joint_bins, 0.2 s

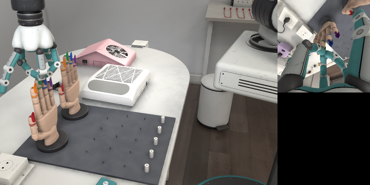R joints -40 46 66 3 65 -151, 576 450 247, 0 6 -100, -99 -17 -1, 0, tips 0 -7 132, 97 -32 140, 6 6 133, -6 6 132, -98 -32 140. Torso joints 683. Camera -13 907 598, 44 -74 -50, -86 -51 -1

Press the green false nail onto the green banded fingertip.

128 127 131 129 124 128 0 128 128 128 128 128 128 128 128 128 128 128 128 128 128 128 128
